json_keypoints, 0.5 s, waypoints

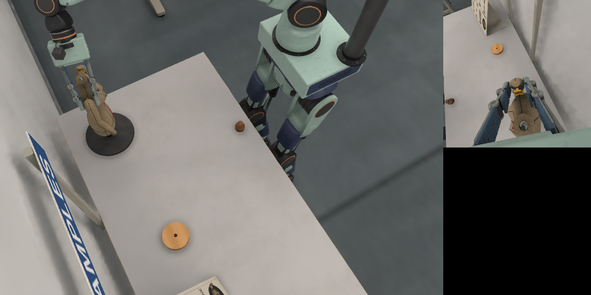R 677 -106 336, 11 57 -81, 99 -13 3, 32. Base. Camera 645 615 1344, -21 -36 -91, -88 48 1
{"arm": {"points": [663.9, -174.7, 433.8, 650.9, -102.2, 335.6, 702.4, -109.2, 337.4]}, "base": [0.0, 0.0, 0.000]}

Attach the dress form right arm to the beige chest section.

{"arm": {"points": [663.9, -175.7, 430.3, 656.0, -103.8, 332.2, 697.3, -109.5, 333.7]}, "base": [-0.1, -0.1, 0.000]}
